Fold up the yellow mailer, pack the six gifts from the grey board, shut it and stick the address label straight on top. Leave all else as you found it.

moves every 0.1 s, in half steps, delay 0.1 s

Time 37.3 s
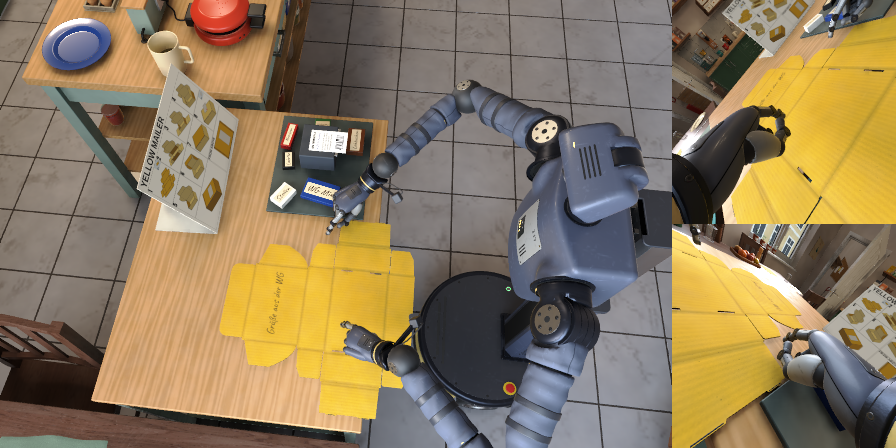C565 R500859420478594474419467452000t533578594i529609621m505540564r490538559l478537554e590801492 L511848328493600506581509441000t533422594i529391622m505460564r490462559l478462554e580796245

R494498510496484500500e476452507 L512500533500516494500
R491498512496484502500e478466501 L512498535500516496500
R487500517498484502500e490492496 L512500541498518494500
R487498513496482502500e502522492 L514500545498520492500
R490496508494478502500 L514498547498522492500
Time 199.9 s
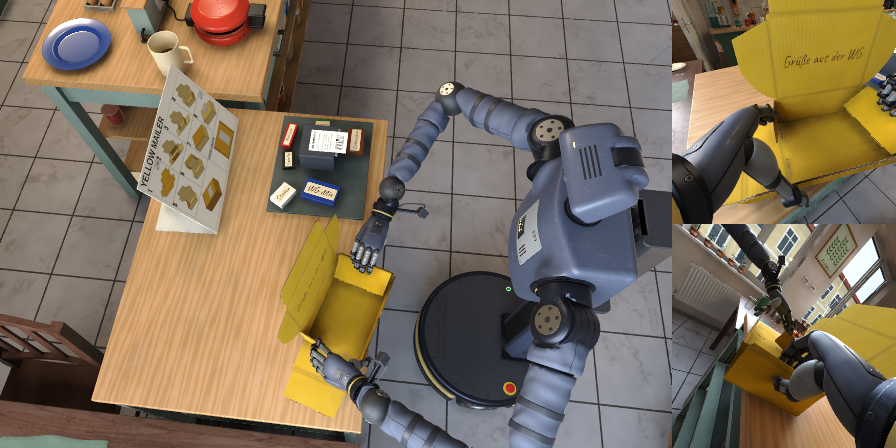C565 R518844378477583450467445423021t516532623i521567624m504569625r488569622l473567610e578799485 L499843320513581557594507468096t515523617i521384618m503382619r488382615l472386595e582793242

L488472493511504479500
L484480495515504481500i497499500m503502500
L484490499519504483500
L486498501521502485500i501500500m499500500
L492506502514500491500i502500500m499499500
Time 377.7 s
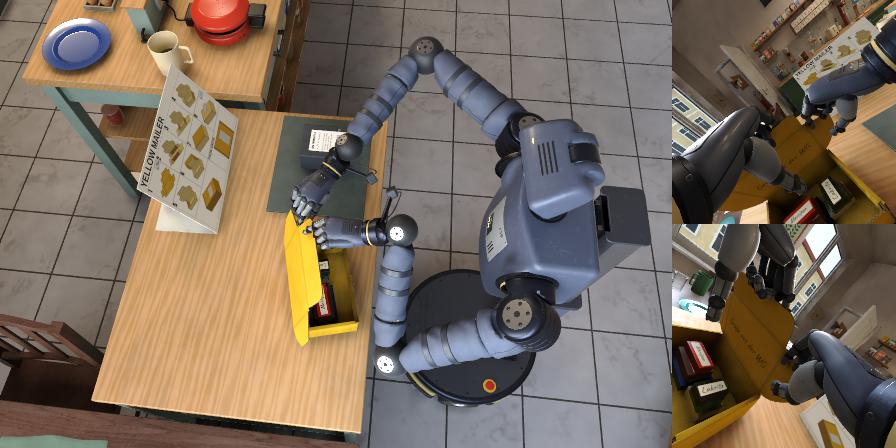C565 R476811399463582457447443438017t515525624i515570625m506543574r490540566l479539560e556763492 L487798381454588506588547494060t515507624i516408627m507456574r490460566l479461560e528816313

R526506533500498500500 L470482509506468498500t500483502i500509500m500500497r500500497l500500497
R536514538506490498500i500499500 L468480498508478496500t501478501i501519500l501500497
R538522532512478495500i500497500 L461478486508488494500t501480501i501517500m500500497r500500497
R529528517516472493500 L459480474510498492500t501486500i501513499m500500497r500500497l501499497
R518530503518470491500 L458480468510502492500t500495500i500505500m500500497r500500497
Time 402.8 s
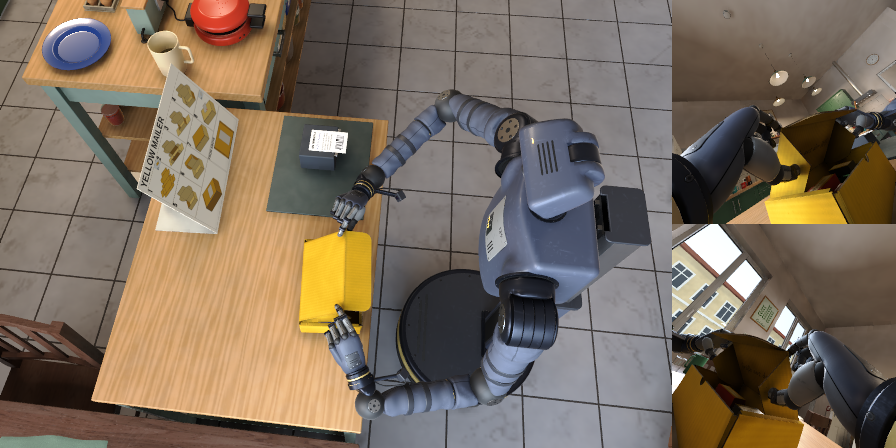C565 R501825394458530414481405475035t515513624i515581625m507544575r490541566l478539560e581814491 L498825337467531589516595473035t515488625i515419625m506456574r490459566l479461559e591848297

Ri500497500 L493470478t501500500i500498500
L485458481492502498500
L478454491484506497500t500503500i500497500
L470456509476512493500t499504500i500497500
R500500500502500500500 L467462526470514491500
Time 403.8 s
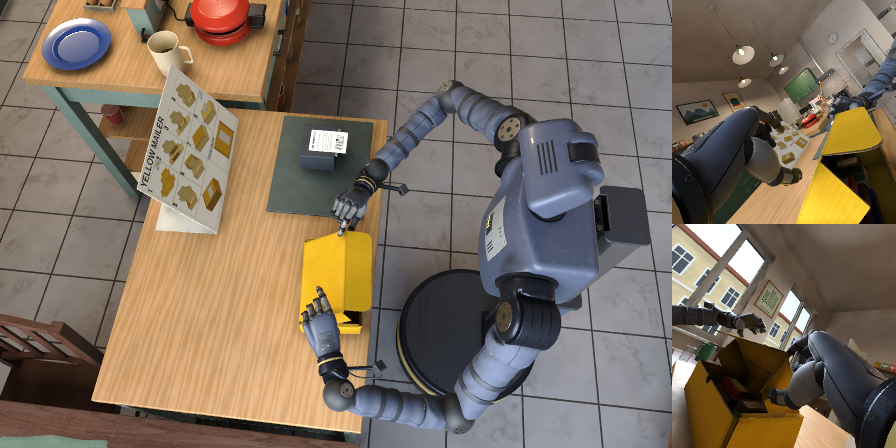C565 R502825395463545419468412466034t516513624i515581625m507544575r490541566l478539560e581808496 L487809342483562576517578440045t515494625i515412625m506456574r490459566l479461559e564834279

R508490502525502471500t499500500 L466480540466512492500
R506490500523504471500 L466488542466512492500t500505500i500496500
R504488500523506471500 L468492542468514494500t500504500i500496500
R504486498525508471500i501497499 L468500546468514494500t500504500i500496500
R504486498525510473500 L466508550468512494500t500504500i500496500
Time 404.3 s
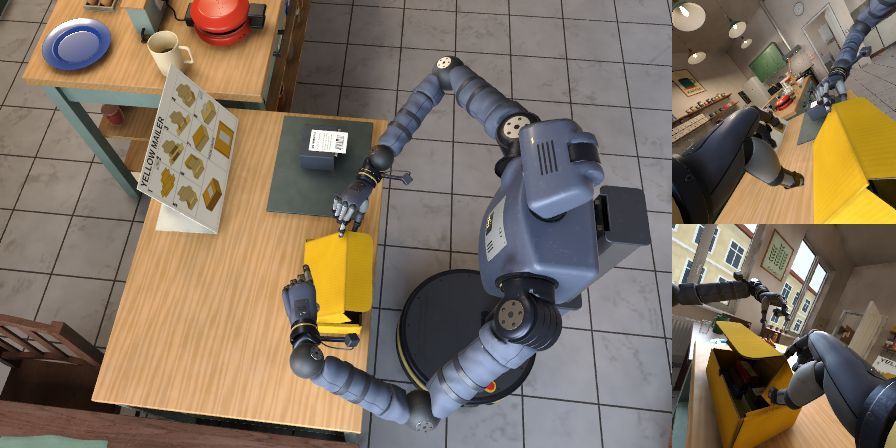C565 R504823396476569432445433451034t515514624i515580626m507544575r490541566l478539560e575788501 L478806352498584554513554417056t515501625i515405625m506456574r490459566l479461559e542819280

R502486496525510473500 L464514552468512492500t500504500i500496500
R502486496525508473500i500499500 L464518554468514492500t500504500i500497500
R502486498525508471500 L466520554468514494500t500503499i500497499
R502488498525508471500 L466522554468514494500t500503499i500497499
R502488496525508473500i500499500 L466526554468514494500t500503499i500496499
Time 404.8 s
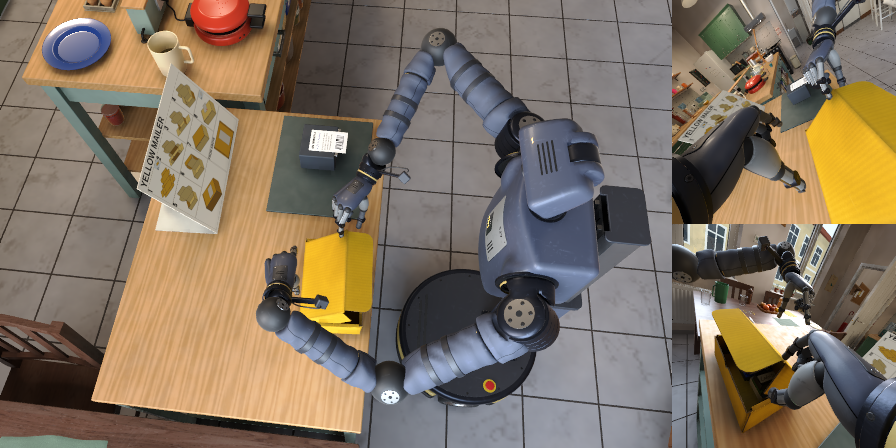C565 R505820396494588453425465444033t515513624i515579625m507544575r490541566l478539560e562752495 L469811366512597523503523403066t515509624i515399625m506456574r490459566l479461559e522802300

R502488496525510475500i500499500 L468526552468512494500
R502492500517506483500i500499500e484420449 L482518533478508497500
R502496500508502494500i500499500e498488490 L495506512
Re503530518
Re503546526
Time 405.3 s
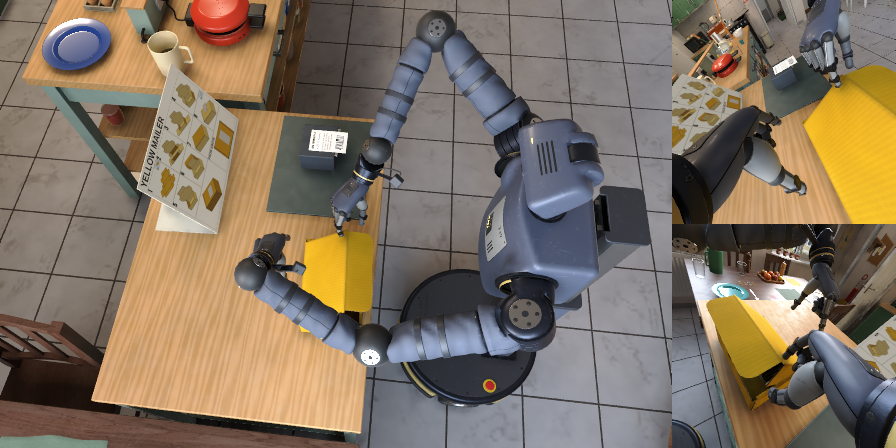C565 R506818396505594466418485445034t515513624i515580625m507544575r490541566l478539560e558738487 L464816374517599503496504400070t515511623i515396624m506456574r490459566l479461559e516793312

Re505556530 L500498500
Re507562530
Re507566526
Re507566522
Re507564518
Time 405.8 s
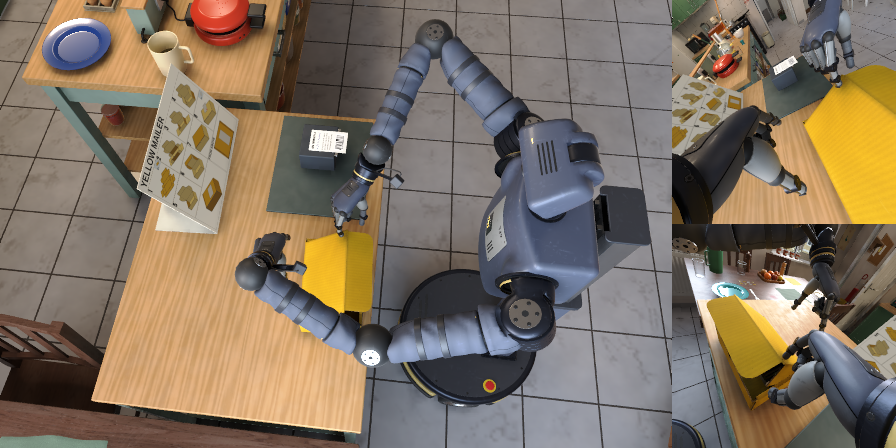C565 R506818396505594466418485445034t515513624i515581625m507544575r490541566l478539560e560751493 L463815374516599504496504400070t515511623i515396624m506456574r490459566l479461559e516793312

Re509566518
Re509568514
Re506566508 Le500502502
Re508564506
Re506562500
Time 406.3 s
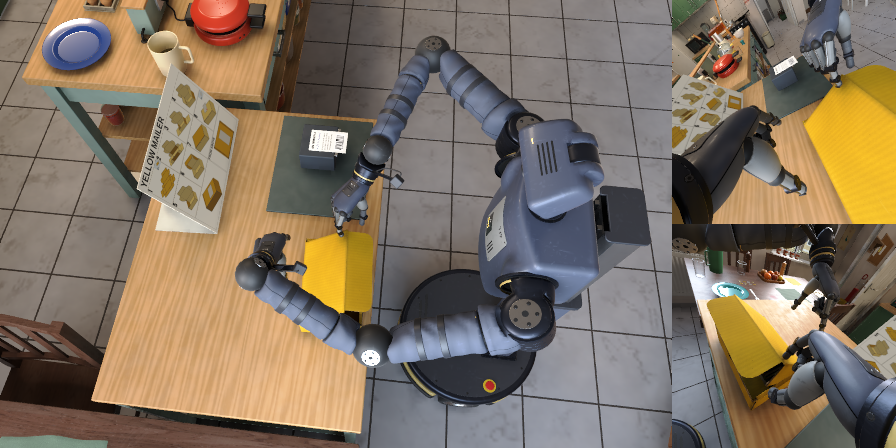C565 R506818396505594466418485445034t515513624i515581625m507544575r490541566l478539560e562769496 L463815374516599504496504400070t515511623i515396624m506456574r490459566l479461559e516793312

Re506564496
Re506566492
Re508564492
Re507566488
Re507568482
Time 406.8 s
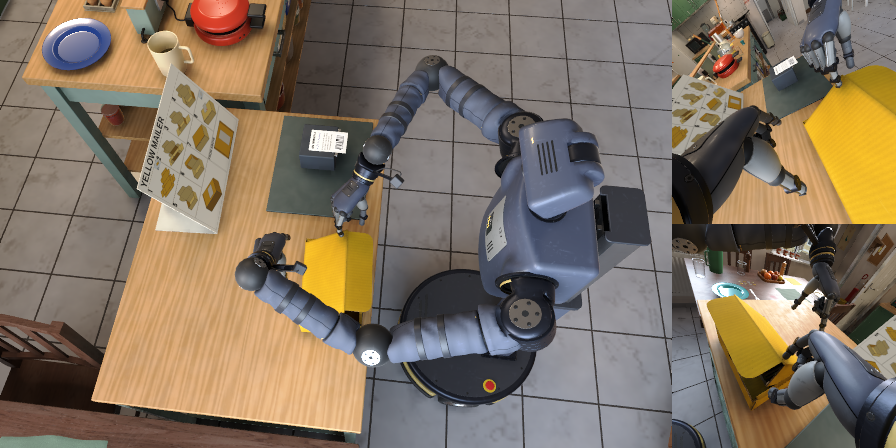C565 R506818396505594466418484445034t515513624i515581625m507544575r490541566l478539560e564789495 L463815374516599504496504400070t515511623i515396624m506456574r490459566l479461559e516793312

Re507568478
Re507568474
R500500498502500496500e501558470 L502510502t500501500i500499500
R498496498505504482500e481524473 L502540508494502498500
R496494498509506470500 L505568512492504496500
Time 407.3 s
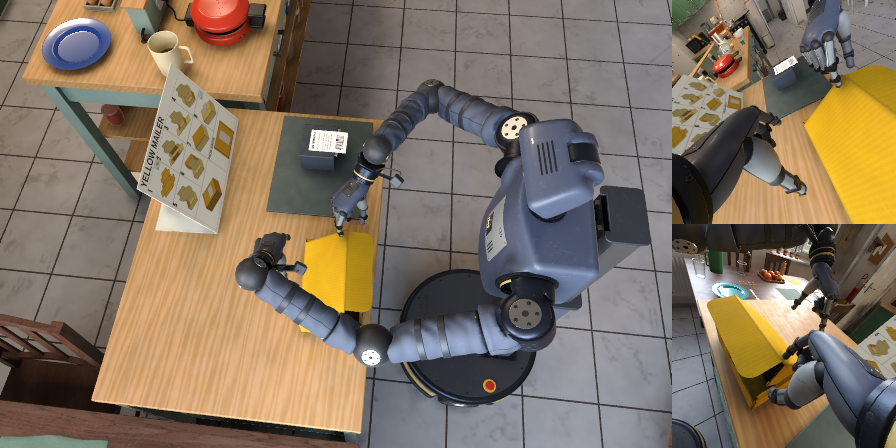C565 R506818396506594466418486445034t515513624i515581625m507544575r490541566l478539560e565803489 L464816374516599504496504400071t515512623i515395624m506456574r490459566l479461559e517793312

R494492498506504464500 L508578508494502498500i500499500
R492492498502504464500 L514576499
R494494498500504464500 L518572497
R494494498500504462500 L522564499
R494494500500504462500 L520550501
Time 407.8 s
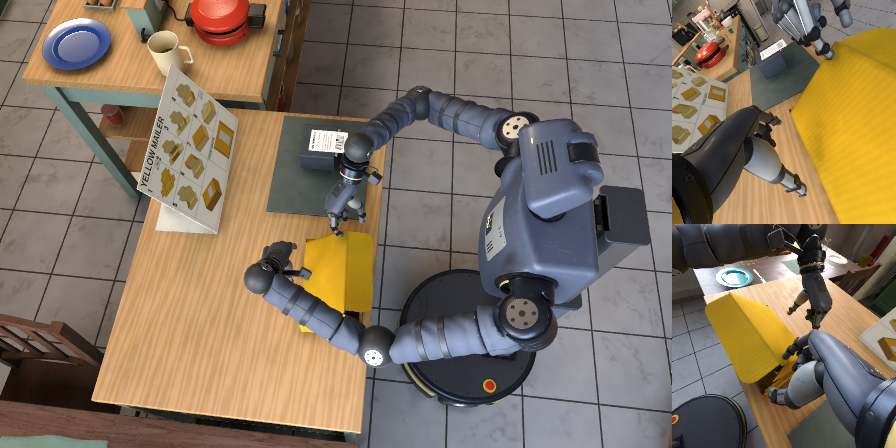C565 R506816396533589469415514449034t515513624i515580625m507544575r490541566l478539560e556800483 L466835375518598499495500400071t515512623i515396624m506456574r490459566l479461559e520802313

R492496500500504462500 L516534501
R494496500500504462500 L508516500
R494496500500506464500
R496496498496510468500
R498498500495518472500
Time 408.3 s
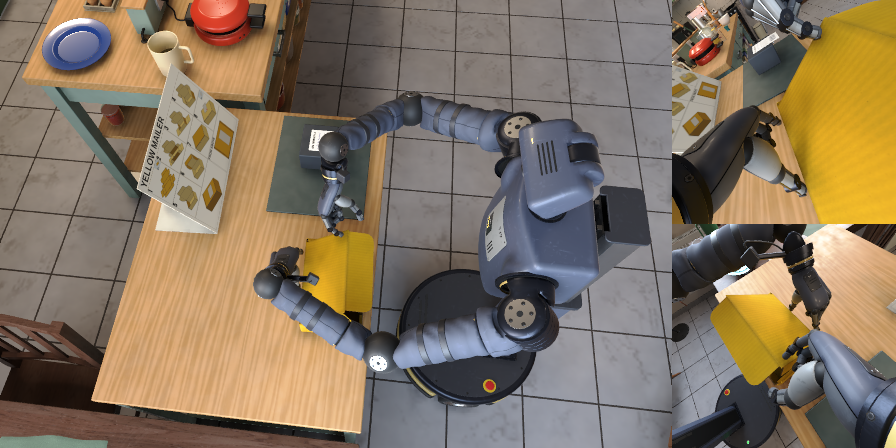C565 R505813395563570465424545453034t515513624i515581625m507544575r490541566l478539560e548798475 L470843375517598499495500400071t515512623i515396624m506456574r490459566l479461559e523807311

R502500500491526480500
R504502500489532488500
R506502500488534493500i499499500
R506502500488534493500
R506502500488534493500 L502500500
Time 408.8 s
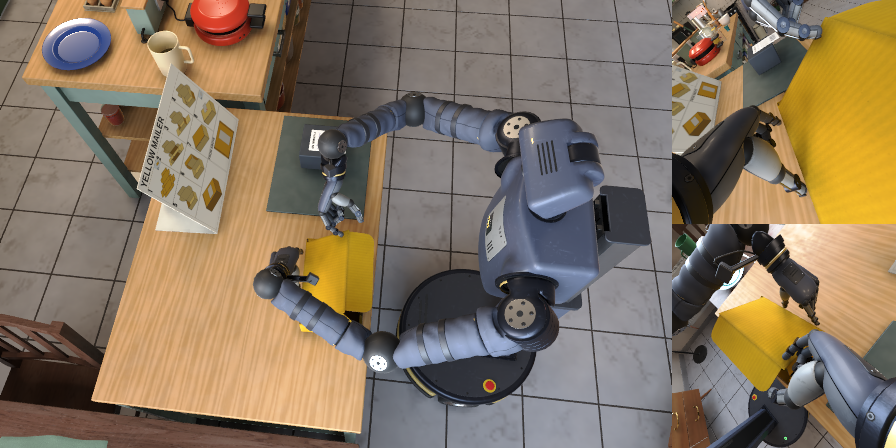C565 R505813395561558445421551466034t515513624i515580625m507544575r490541566l478539560e552801479 L470843375517598499495500400071t515512623i515396624m506456574r490459566l479461559e523807311

R506500498488536493500
R506500498488536493500i500501500
R506502498488534491500
R508502498488534491500
R508502498488534493500
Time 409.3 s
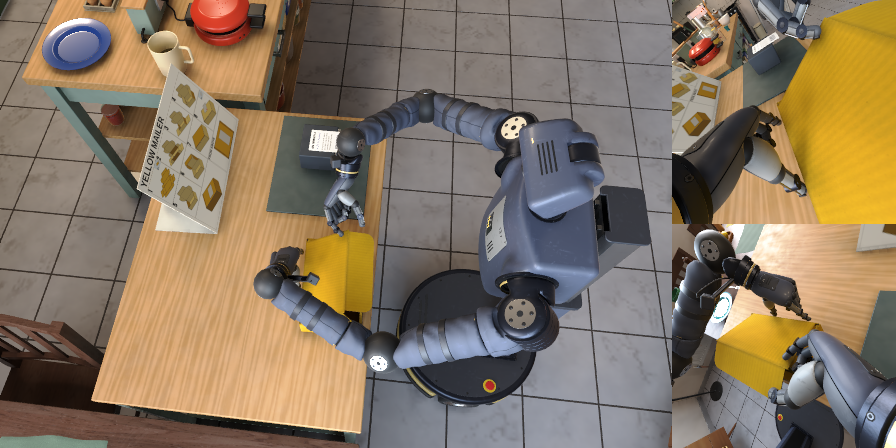C565 R505813393543546422417555487034t515513624i515580625m507544575r490541566l478539560e562806485 L470843375517598499495500400071t515512623i515396624m506456574r490459566l479461559e523807311

R508502496488534495500
R508504496492532500500
R508508494503524514500
R510510492511514525500i500501500
R510510492513510531500
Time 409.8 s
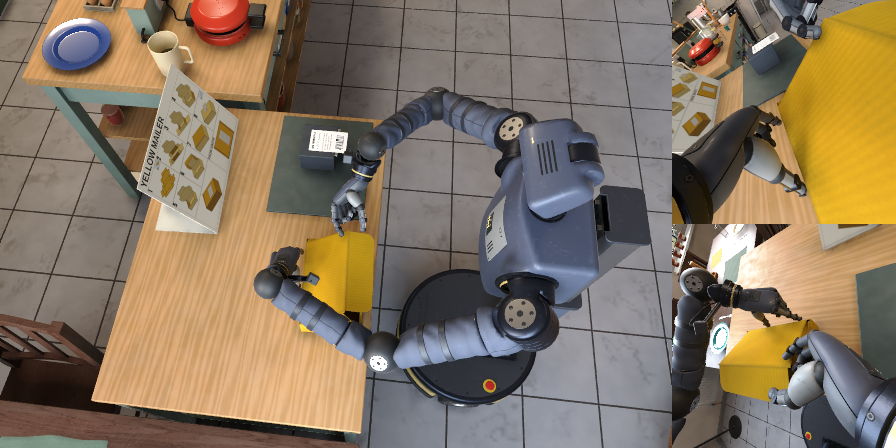C565 R506813392517540410416553508034t515513624i515580625m507544575r490541566l478539560e571809489 L470843375517598499495500400071t515512623i515396624m506456574r490459566l479461559e523807311

R508512492515508531500
R508512494517508531500
R508512492518508533500e512514497
R510514492518508533500
R508512494513506529500
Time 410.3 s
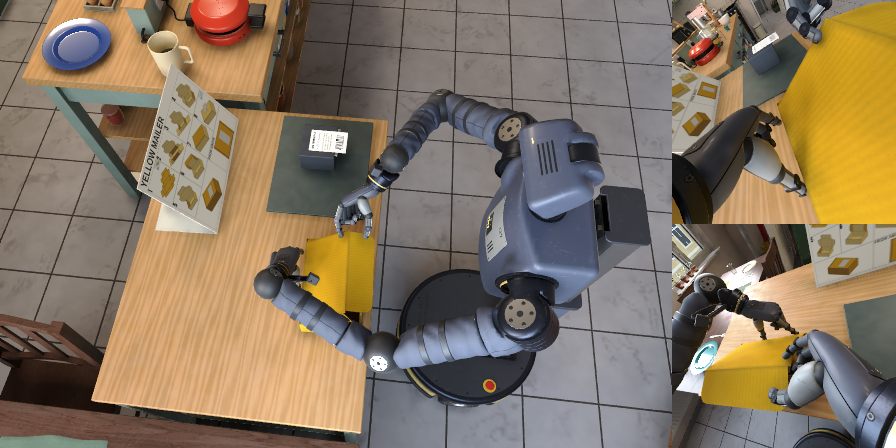C565 R507817390493556417405520522034t515513624i515581625m507544575r490541566l478539560e575813489 L470843375517598499495500400071t515512623i515396624m506456574r490459566l479461559e523807311

R504508496509504516500
hold
R500502500i499499500
hold
R502504500500500504500
